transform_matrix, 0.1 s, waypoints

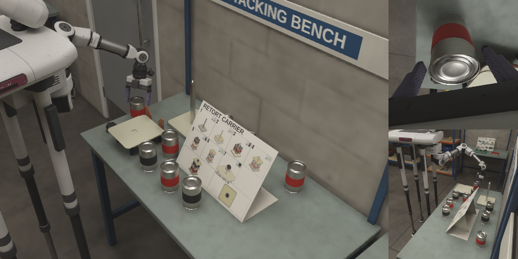R 689 79 897, -30 -10 -95, 32 -95 0, 95. Base. Camera -450 -1278 2040, 60 53 -60, 66 -75 0
matrix: 0.901 0.318 -0.296 0.689 0.302 -0.948 -0.100 0.079 -0.313 0.001 -0.950 0.897; gripper: 0.095
base: 0.000 0.000 0.000

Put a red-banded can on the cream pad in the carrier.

matrix: 0.900 0.320 -0.295 0.684 0.303 -0.947 -0.103 0.077 -0.313 0.003 -0.950 0.883
base: 0.000 -0.001 0.001
